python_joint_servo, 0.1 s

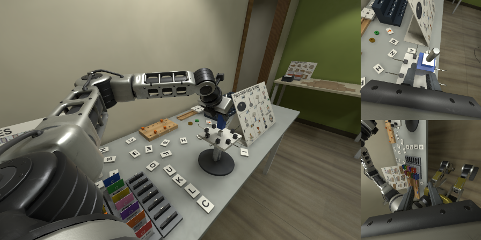R joints 129 63 -104 120 -30 69 39, 304 -107 1132, -17 68 -71, 18 -68 -71, 36. L joints 103 66 -98 104 68 -62 44, 559 331 1011, 65 2 -76, 1 -100 -1, 25. Torso joints 374. Base. Head 48 29. Camera 101 68 1273, 58 65 -49, 74 -67 0
right.servo_j([2.255, 1.092, -1.808, 2.089, -0.530, 1.210, 0.687])
right.gripper.move(0.036)
left.servo_j([1.789, 1.160, -1.702, 1.820, 1.192, -1.082, 0.776])
left.gripper.move(0.025)
torso.move(0.374)
base.move(0.000, 0.000, 0.000)
head.move(0.839, 0.507)

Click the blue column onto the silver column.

left.servo_j([1.768, 1.162, -1.708, 1.818, 1.175, -1.058, 0.785])
left.gripper.move(0.015)
